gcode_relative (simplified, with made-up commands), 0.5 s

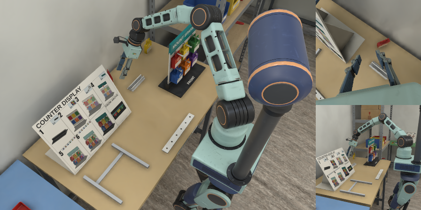R 651 -101 970, 25 34 -90, 79 -62 -1, 56. Base. Camera -75 672 2018, 34 -52 -79, -84 -55 0

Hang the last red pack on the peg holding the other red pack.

G91 G1 X78.4 Y-20.8 Z-13.8 A2.4 B-2.2 C8.7 S56.3
